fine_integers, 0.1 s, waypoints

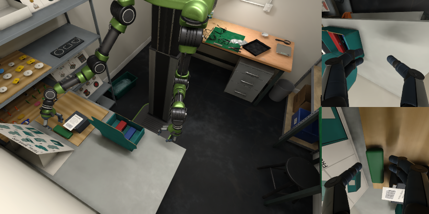R 713 -423 873, 13 13 -98, -99 -1 -13, 61, tips 0 -40 145, 12 38 146, -12 39 147. L 443 288 925, 24 -47 -85, 14 88 -45, 54, tips 0 36 145, 12 -35 146, -12 -35 146. Base. Camera 957 467 1979, -55 -24 -80, -47 88 6
71259,-42285,87344,-21091,20718,-19,6149,0,-4003,14523,1151,3844,14645,-1152,3866,14656,44251,28751,92508,1110,27834,-6956,5366,0,3580,14531,1152,-3493,14647,-1151,-3497,14626,0,0,0

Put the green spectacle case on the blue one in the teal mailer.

71807,-41513,83216,-21019,20792,-95,6160,0,-4026,14526,1151,3768,14645,-1152,3789,14655,44243,28743,92497,1099,27852,-6972,5452,0,3586,14533,1152,-3531,14652,-1151,-3534,14631,3,70,2
